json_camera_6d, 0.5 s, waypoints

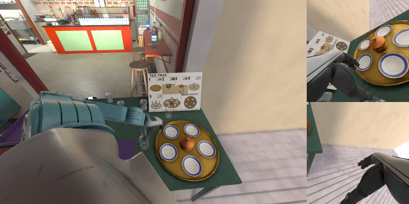R 446 401 245, 0 74 67, 79 -41 46, 96, tips 15 -12 123, 21 106 124, 4 106 125. L 11 169 628, 0 74 67, -79 41 -45, 76, tips 15 -1 125, 22 -93 126, 4 -92 126. Base. Head 52 42. Camera 673, 0 -74 -67
{"right": {"position": [0.446, 0.401, 0.245], "rotation": [-0.616, -0.528, 0.585, 0.788, -0.413, 0.457], "gripper": 0.096, "thumb": [0.015, -0.012, 0.123], "index": [0.021, 0.106, 0.124], "middle": [0.004, 0.106, 0.125]}, "left": {"position": [0.011, 0.169, 0.628], "rotation": [0.607, 0.531, -0.591, -0.795, 0.407, -0.451], "gripper": 0.076, "thumb": [0.015, -0.001, 0.125], "index": [0.022, -0.093, 0.126], "middle": [0.004, -0.092, 0.126]}, "base": [0.000, 0.000, 0.000], "head": [0.908, 0.733]}

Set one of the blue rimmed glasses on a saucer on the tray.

{"right": {"position": [0.446, 0.402, 0.245], "rotation": [-0.616, -0.527, 0.585, 0.788, -0.412, 0.458], "gripper": 0.096, "thumb": [0.015, -0.012, 0.123], "index": [0.021, 0.106, 0.124], "middle": [0.004, 0.106, 0.125]}, "left": {"position": [-0.058, 0.187, 0.622], "rotation": [0.357, 0.628, -0.692, -0.934, 0.237, -0.267], "gripper": 0.087, "thumb": [0.015, 0.004, 0.125], "index": [0.021, -0.097, 0.126], "middle": [0.004, -0.098, 0.126]}, "base": [0.000, 0.000, 0.000], "head": [0.907, 0.733]}
